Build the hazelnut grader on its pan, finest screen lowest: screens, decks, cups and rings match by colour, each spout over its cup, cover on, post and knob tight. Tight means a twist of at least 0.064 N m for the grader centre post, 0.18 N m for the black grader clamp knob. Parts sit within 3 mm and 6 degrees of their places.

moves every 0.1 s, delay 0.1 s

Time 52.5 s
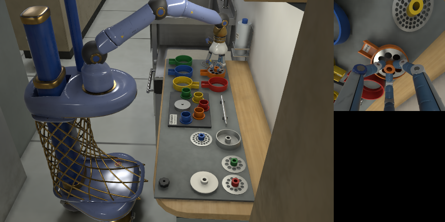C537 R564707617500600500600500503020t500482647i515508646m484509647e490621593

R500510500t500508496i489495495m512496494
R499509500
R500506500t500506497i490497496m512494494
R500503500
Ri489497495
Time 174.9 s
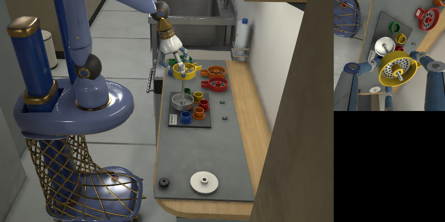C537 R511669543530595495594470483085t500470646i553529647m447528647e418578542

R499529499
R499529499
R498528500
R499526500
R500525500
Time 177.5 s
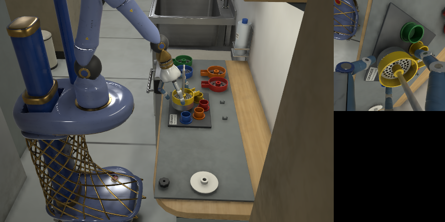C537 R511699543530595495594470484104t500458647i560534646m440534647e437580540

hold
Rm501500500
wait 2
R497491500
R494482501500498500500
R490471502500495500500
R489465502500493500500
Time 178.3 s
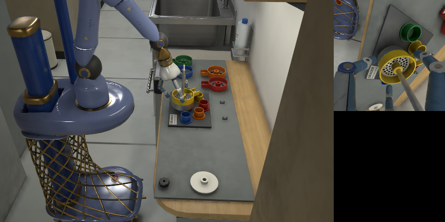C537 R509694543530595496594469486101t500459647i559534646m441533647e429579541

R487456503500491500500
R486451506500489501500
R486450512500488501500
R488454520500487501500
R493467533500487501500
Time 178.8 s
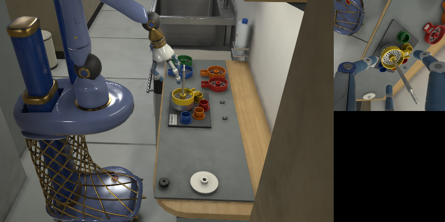C537 R502671547531595501595469503101t500459647i559534646m441533647e407579542

R500485545500488501500
R507505549500488501500
R511519548501488501500
R512527545501488501500
R512530545501487500500
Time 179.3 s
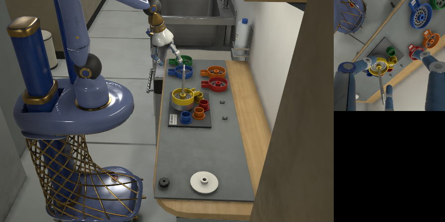C537 R504670569528596507593471523101t500459647i559534646m441533647e417578543

R512530544501487499500
R513531544501488500500
R513531544501488500500
R512531545501487500500
R512530544501487499500
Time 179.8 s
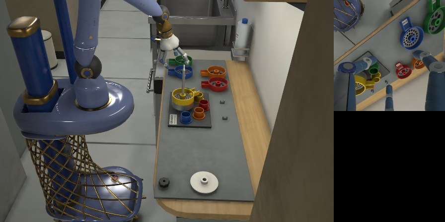C537 R510686592525596513586471543101t500459647i559534646m441533647e440581547

R512529541501488499500
R510527536501490499500
R509524531501492499500
R507520523500494500500
R504516516500496500500
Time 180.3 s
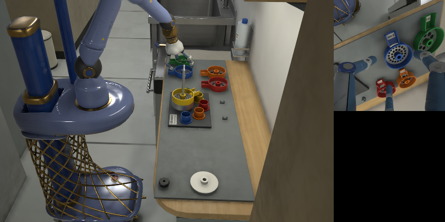C537 R516699611523596518576471558101t500459647i559534646m441533647e457589556

R502509508
hold
hold
hold
hold
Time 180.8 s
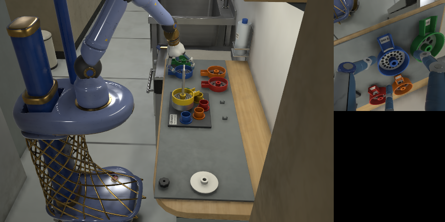C537 R516702614523596518575471560101t500459647i559534646m441533647e459590558

R500505500
R500510500
R500515500
R500517500501501499500
R500515500
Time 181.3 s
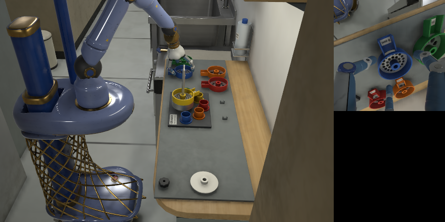C537 R517708614523596518575470559101t500459647i559534646m441533647e461592560

R500511500
R500506500
hold
hold
hold
Rt500511500i489494501m510494501
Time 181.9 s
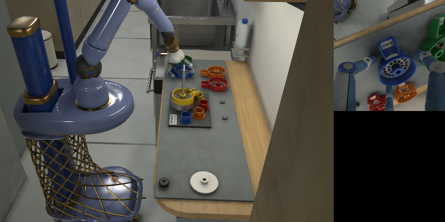C537 R517711614524595519575470559101t500459647i559534646m441533647e462593561

hold
Rm510495501
Ri490495500m511495500
Rt500505498i488494500m513495500
Rt500508497
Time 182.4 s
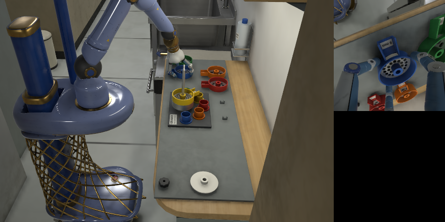C537 R517711614524595519575470559087t500468647i553529647m447530647e462593561

Rt500510496
Rt500511496
Rt500511497
hold
hold
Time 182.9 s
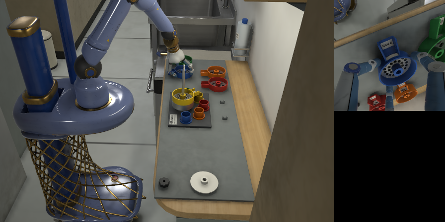C537 R517711614524595519575470559086t500471646i553530647m447531647e462593561

R500492498500499500500
R501484496500497500500
R502475491500492500500
R502469486500486500500
R503464478500481500500
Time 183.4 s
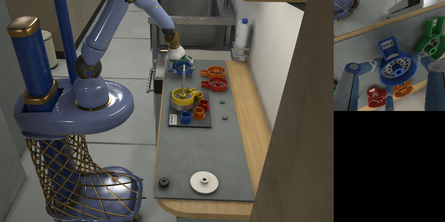C537 R517702611522595521568470567085t500471646i553531647m447531647e460590553

R503461470500477500500
R504461464500475501500e488491458
R504462461500474501500
R504464458500474501500
R503465458500474501500
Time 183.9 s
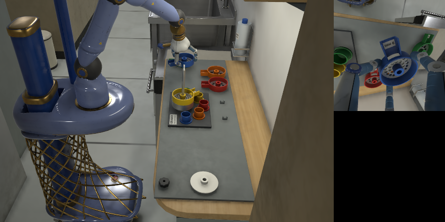C537 R518683593511595528534470589084t500473646i553529647m447531647e452585535

R503466458500474501500
R504467458500474501500
R504466458500474501500
R505466459500474500500
R505466458500474500500
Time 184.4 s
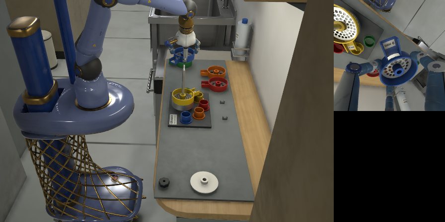C537 R520665572498595530490470595083t500473646i553529647m447531647e448585526

R505466457500474501500
R505467456500473501500
R505469456500473501500
R504474455499475501500
R503481456499477501500
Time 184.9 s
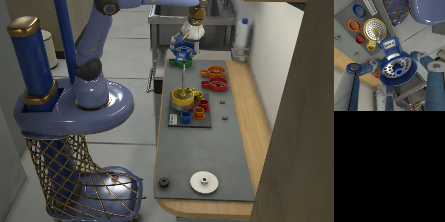C537 R522648550484595526449470581083t500473646i553529647m447531647e452589517

R502495463499479501500
R502508472500483500500
R502516484500488500500
R501516492499494500500e505507491
R500510498e503504494
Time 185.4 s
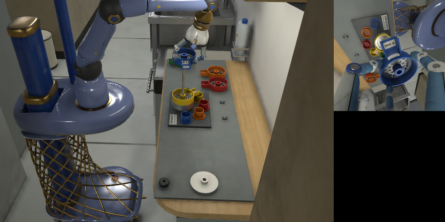C537 R523652537478595520430470565083t500473646i553529647m447531647e456593510

R500503499e501501498
R500500500500500500500e501500500
Re500500501
hold
hold
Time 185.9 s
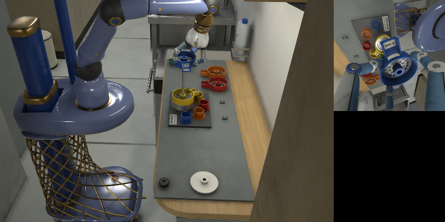C537 R523653537478596520430470565083t500473646i553529647m447531647e456593510

R501502500500498500500
R502505500499497499500
R501508500
R500510500499499500500
R500513500
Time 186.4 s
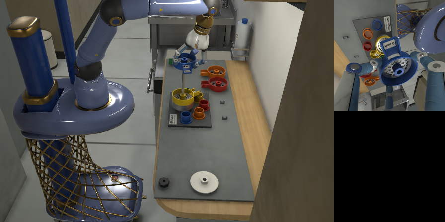C537 R523656537478596518428472563083t500473646i553529647m447531647e457594510

R501515500
R500517500
R499519500
R500522500
R500524500
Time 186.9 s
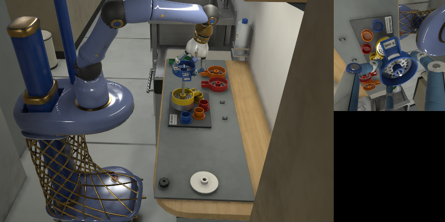C537 R523666537478596518428472563083t500474646i553529647m447531647e458595508

R500525500
R500526500
R500526500
R500525500
R500522500
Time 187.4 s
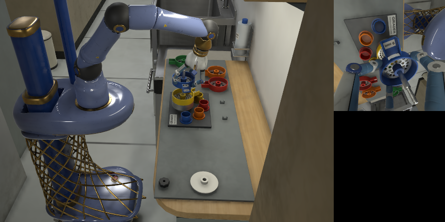C537 R523679537478596518428471563083t500474646i553529647m447531647e461598506

R500520499
R501518499
R501515500
R501512500
R500510499
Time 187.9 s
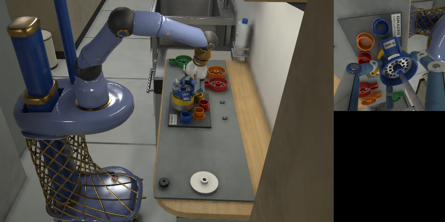C537 R524688537478596518428471563083t500474646i553529647m447531647e464601504

R499508499
R499505500
R499502500
hold
hold
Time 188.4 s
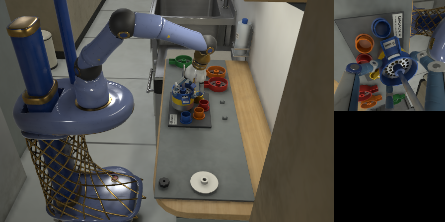C537 R523691537478596518428472563083t500474646i553529647m447531647e464602503

hold
Rt500488500i507504500m493504500
Ri508505499m492505499
Rt500489499i509506498m491506498
R500500500t500490500i505504499m495503499
Rt500495500i500501500m500499500
Rt500498501i498499501m503498501
